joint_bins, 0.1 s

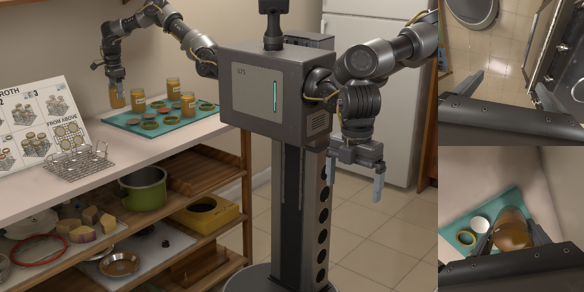R joints 21 119 -69 73 -53 38 -104, 120 -830 123, 0 0 -100, -21 -98 0, 68. L joints -10 125 11 117 -72 30 128, 375 509 228, 0 0 -100, 0 100 0, 110. Torso joints 689. Base. Camera 1330 1070 801, -63 -67 -39, -71 70 -4

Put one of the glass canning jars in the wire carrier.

128 128 128 128 128 128 128 127 128 128 128 128 128 128 128 255 128 128 128 128
